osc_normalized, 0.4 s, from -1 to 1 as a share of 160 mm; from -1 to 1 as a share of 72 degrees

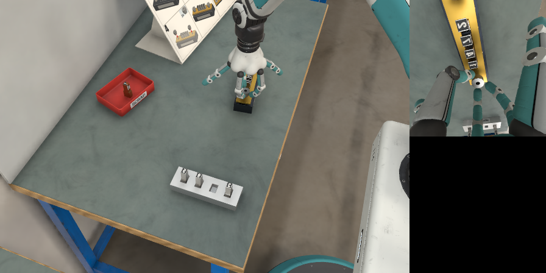R 485 -372 927, -5 6 -100, -51 86 8, 31, tips 0 -23 147, 112 -36 130, 14 19 147, -14 19 147, -113 -37 129. Base. Camera 305 443 1783, 21 -57 -80, -94 -35 0

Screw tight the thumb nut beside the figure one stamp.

[-0.004, 0.016, -0.011, -0.039, -0.036, 0.000, 0.60, 0.000, 0.000, 0.000, 0.000, 0.000, 0.000, 0.000, 0.000, 0.000, 0.000, 0.000, 0.000, 0.000, 0.000, 0.000, 0.000, 0.000, 0.000]
